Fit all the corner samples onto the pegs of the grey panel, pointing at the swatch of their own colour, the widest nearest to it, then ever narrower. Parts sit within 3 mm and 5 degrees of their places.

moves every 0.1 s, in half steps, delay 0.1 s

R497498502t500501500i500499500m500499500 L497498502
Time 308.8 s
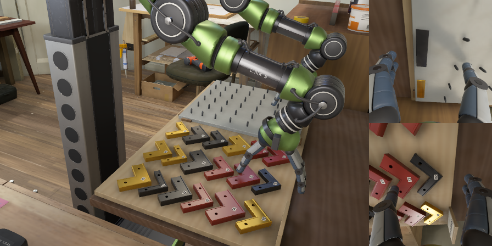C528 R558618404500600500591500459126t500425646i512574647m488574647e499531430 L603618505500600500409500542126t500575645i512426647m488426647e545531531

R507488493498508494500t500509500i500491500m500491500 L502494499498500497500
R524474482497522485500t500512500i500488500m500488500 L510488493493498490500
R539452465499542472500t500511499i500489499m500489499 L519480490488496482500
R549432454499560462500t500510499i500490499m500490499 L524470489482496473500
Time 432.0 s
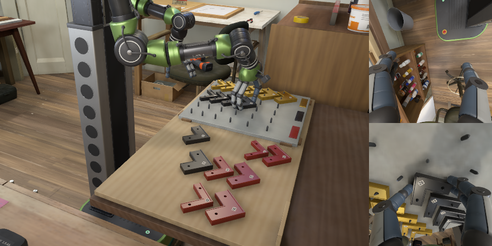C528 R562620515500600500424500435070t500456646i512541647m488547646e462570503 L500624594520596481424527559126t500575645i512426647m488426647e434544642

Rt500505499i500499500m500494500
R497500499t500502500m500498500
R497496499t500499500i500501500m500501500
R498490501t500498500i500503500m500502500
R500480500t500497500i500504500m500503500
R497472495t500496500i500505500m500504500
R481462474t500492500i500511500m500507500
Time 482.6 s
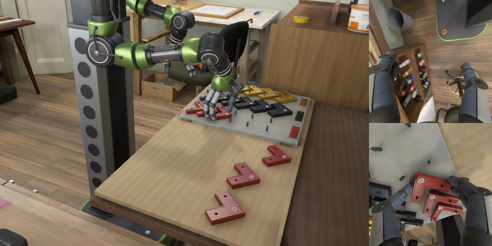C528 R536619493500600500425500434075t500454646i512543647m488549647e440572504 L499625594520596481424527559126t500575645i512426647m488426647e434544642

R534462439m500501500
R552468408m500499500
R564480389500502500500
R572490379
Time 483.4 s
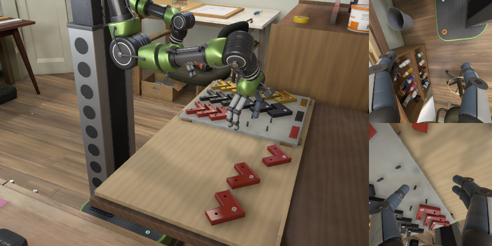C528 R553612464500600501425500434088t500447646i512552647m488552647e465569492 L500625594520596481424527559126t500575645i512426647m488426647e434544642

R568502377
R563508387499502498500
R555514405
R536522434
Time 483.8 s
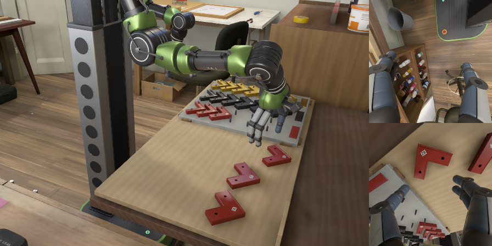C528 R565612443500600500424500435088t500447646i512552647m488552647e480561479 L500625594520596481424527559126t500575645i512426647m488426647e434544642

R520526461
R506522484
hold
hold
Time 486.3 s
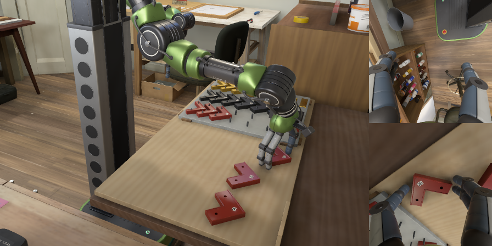C528 R570623434500600500423500436088t500447646i512552647m488552647e487555472 L499625594520596481424527559126t500575645i512426647m488426647e434544642

Rt500505500i500496500m500497500
R498500501t500505500i500495500m500496500
Ri500495500
Rt500504500i500495500m500496500
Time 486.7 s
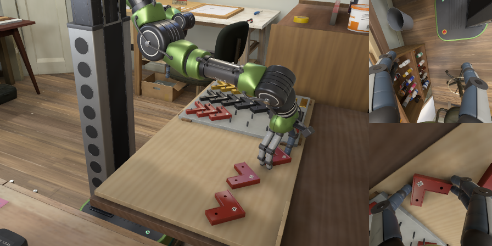C528 R570623434500600500423500436077t500453646i512547647m488548647e487555472 L500625594520596481424527559126t500575645i512426647m488426647e434544642

Rt500501500i500499500m500498500
Rt500505500i500497500m500496500
Rt500507500i500497500m500494500
R498496501
R497482502t500507500i500496500m500492500
R496466505t500507499m500491499
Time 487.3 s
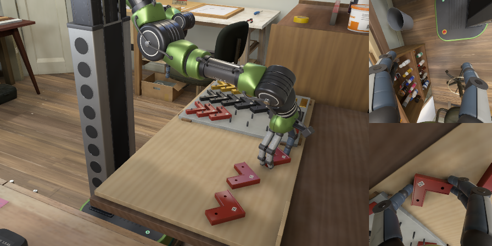C528 R570623434500600500423500436071t500457646i512542647m488547647e487555472 L500625594520596481424527559126t500575645i512426647m488426647e434544642

R490446518
R485438536
R473446565
R464464591
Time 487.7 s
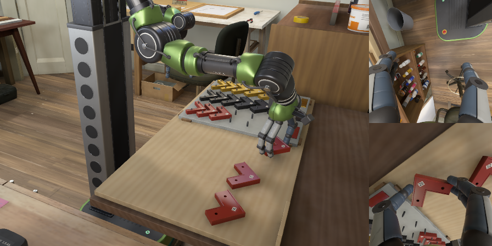C528 R569615437501600500423500436070t500457645i512541647m488547646e484558474 L500624594520596481424527559126t500575645i512426647m488426647e434544642

R454482609
R451492615501500502500
R450498617
R448500615
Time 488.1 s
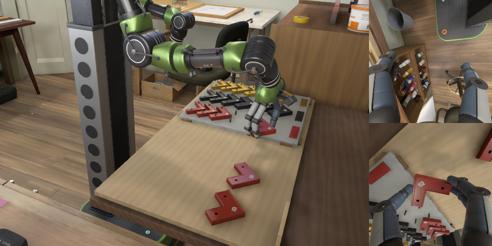C528 R562611455500600499423500436070t500457645i512541647m488547646e475565485 L499625594520596481424527559126t500575645i512426647m488426647e434544642

R450500614
R451500611
R455502603
R458504589
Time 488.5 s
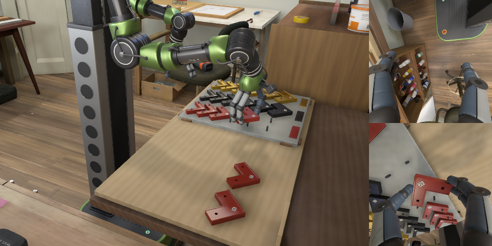C528 R554611474500600499423500436070t500457645i512541647m488547646e463570495 L499625594520596481424527559126t500575645i512426647m488426647e434544642

R470506567
R479510545
R489508524
hold
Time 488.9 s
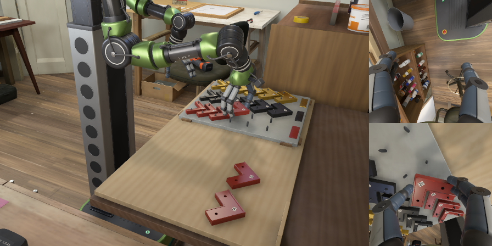C528 R549613486500600499423499436070t500457645i512541647m488547646e455571499 L499625594520596481424527559126t500575645i512426647m488426647e434544642

hold
hold
R500504500
R501508502500502500500
R501514502
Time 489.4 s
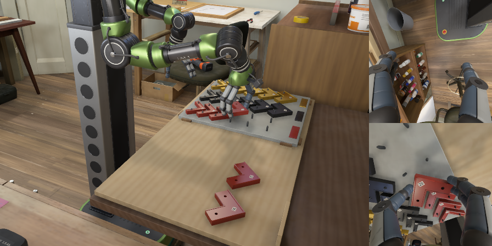C528 R549613486500600500423500436070t500457645i512541647m488547646e454571500 L499625594520596481424527559126t500575645i512426647m488426647e434544642

R501518502
R500522500
R500526500
R498526501
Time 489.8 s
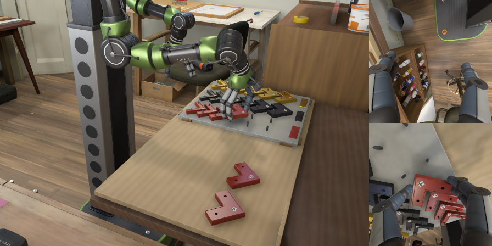C528 R549616487500600500422500437070t500457645i512541647m488547646e453571500 L499625594520596481424527559126t500575645i512426647m488426647e434544642

R498524501
hold
hold
hold
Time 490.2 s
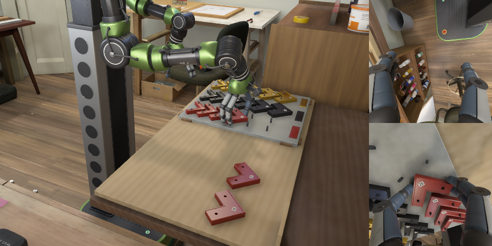C528 R549620487500600500422500437070t500458645i512541647m488547646e453571500 L499625594520596481424527559126t500575645i512426647m488426647e434544642

Rt500504500m500493501
R497500499t500501500i500499500m500497500
R497494499t500499500i500501500m500501500
R499488498t500498500i500503500m500502500
R500480500t500497500i500504500m500503500
R500472493t500496500i500505500m500504500
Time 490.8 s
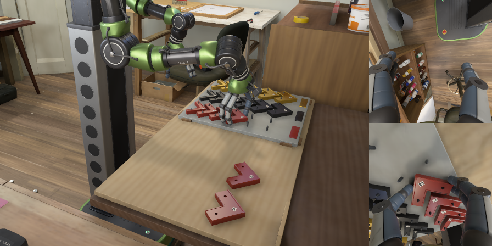C528 R549619486500600500422500437073t500456645i512542647m488549646e453571500 L499625594520596481424527559126t500575645i512426647m488426647e434544642

R497464466t500491500i500510500m500507500
R494460432m500504500
R491468398m500501500
R488482379500498500500m500498500
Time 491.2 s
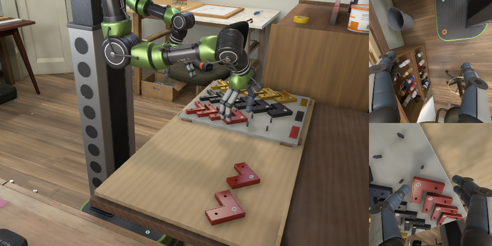C528 R549613480500600500422500437089t500447645i512551647m488555647e454571499 L499625594520596481424527559126t500575645i512426647m488426647e434544642

R486496368
R485500367
R486500366
R489498366
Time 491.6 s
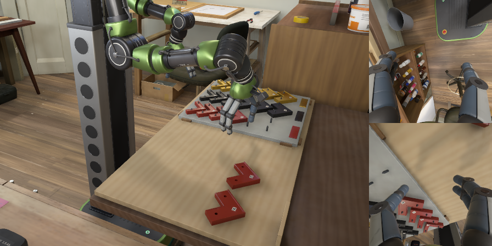C528 R546612458500600500423500436090t500446645i512553647m488553647e460570493 L499625594520596481424527559126t500575645i512426647m488426647e434544642

R491494362498498501500
R491494362
R490494363
R490498368
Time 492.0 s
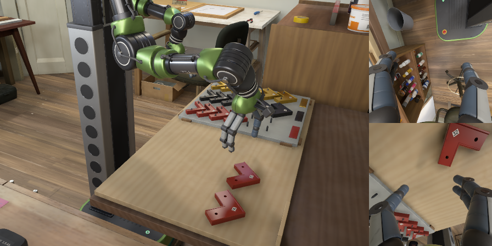C528 R545612434500600500423500436090t500446645i512553647m488553647e467567482 L499625594520596481424527559126t500575645i512426647m488426647e434544642

R490506378
R490514394
R491524424
R495526456499498498500
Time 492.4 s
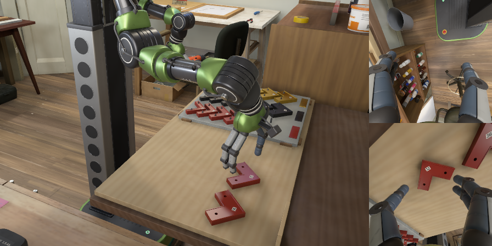C528 R543614414500600500424500436090t500446645i512553647m488553647e473560469 L499624594520596481424527559126t500575645i512426647m488426647e434544642

R497520481
hold
hold
hold
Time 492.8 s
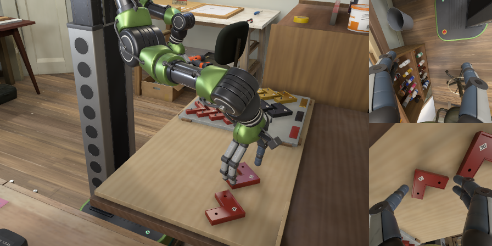C528 R543617410500600500424500435090t500446645i512553647m488553647e474558465 L499624594520596481424527559126t500575645i512426647m488426647e434544642

R499506503498498501500
R502514503
R502522503
R502526503500498500500
R501524502
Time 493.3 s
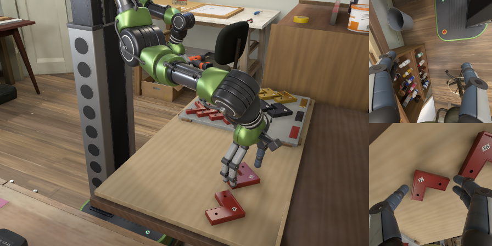C528 R543619410500600500425500434090t500446645i512553647m488553647e475558465 L499624594520596481424527559126t500575645i512426647m488426647e434544642

R500520500
hold
hold
hold
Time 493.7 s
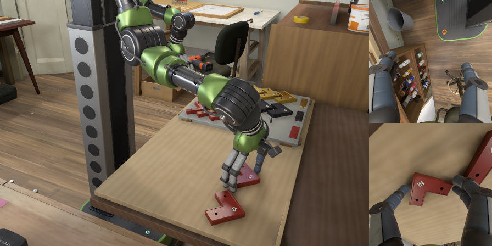C528 R544623410500600500425500434090t500446645i512553647m488553647e476557464 L500624594520596481424527559126t500575645i512426647m488426647e434544642

hold
R497500502t500505500i500492500m500491500
Ri500490500m500490500
Rt500505500i500495500m500495500
Rt500505500i500495500m500496500
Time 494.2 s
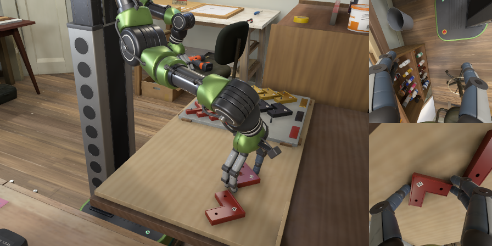C528 R543623410500600500425500434079t500450645i512546647m488546647e475557464 L499624594520596481424527559126t500575645i512426647m488426647e434544642

Rt500503500i500499500m500498500
Rt500505500i500496500m500495500
Rt500506500i500496500m500493500
Rt500507500i500494500m500492500
Rt500507500m500491500
R499496503t500507500m500490500
R499482503t500507500
R499464506i500499500
